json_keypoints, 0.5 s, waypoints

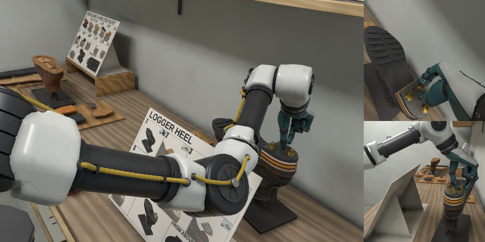R 521 -627 237, -1 -1 -100, 92 -40 0, 20, tips 13 28 124, 24 63 125, 5 63 125, -10 42 58, -22 41 52. Base. Camera -270 -427 658, 89 9 -44, 12 -99 4
{"arm": {"points": [522.3, -625.6, 356.7, 503.1, -618.7, 236.8, 539.6, -634.5, 236.7], "thumb": [12.6, 28.3, 123.9], "index": [24.3, 62.9, 125.1], "middle": [5.5, 63.2, 124.9], "ring": [-9.7, 41.6, 57.7], "little": [-21.6, 40.7, 52.3]}, "base": [0.0, 0.0, 0.000]}

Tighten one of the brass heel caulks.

{"arm": {"points": [523.2, -627.3, 356.4, 503.3, -630.8, 236.3, 543.5, -623.6, 236.4], "thumb": [14.8, 28.6, 124.3], "index": [23.3, 64.7, 125.4], "middle": [6.5, 64.8, 125.6], "ring": [-9.9, 39.8, 65.5], "little": [-21.3, 39.0, 58.7]}, "base": [-0.1, 0.0, 0.000]}
